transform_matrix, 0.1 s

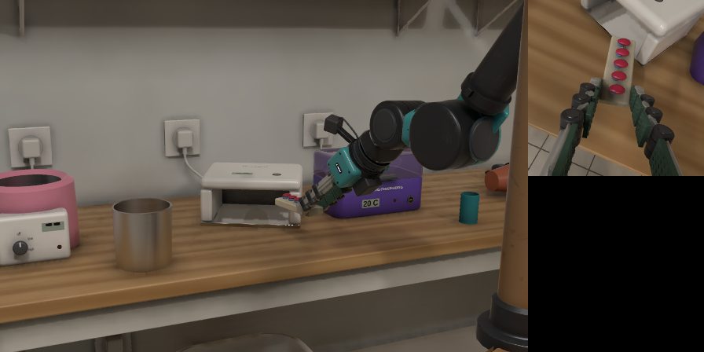R 570 497 84, 40 65 -65, 85 -53 0, 35. Camera -490 158 389, 90 37 -22, 38 -92 1
matrix: 0.338 0.850 0.404 0.570 0.551 -0.526 0.648 0.497 0.763 0.004 -0.646 0.084; gripper: 0.035

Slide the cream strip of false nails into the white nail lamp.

matrix: 0.429 0.752 0.501 0.551 0.483 -0.659 0.576 0.528 0.763 -0.005 -0.646 0.084; gripper: 0.029
